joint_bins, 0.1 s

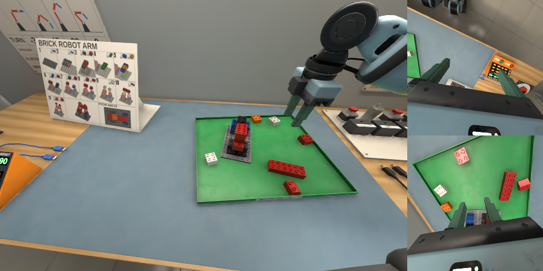R joints 138 52 -83 98 99 -104 -36, 535 -296 123, 1 1 -100, -99 11 -1, 41. L joints 50 136 20 110 -35 100 -151, 333 350 319, 0 0 -100, 0 100 0, 110. Torso joints 248. Base. Head -5 45. Camera 242 -7 367, 70 -6 -71, -9 -100 0

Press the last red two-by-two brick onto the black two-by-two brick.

128 136 128 124 126 127 110 96 128 128 128 128 128 128 128 255 128 128 128 128 128 128
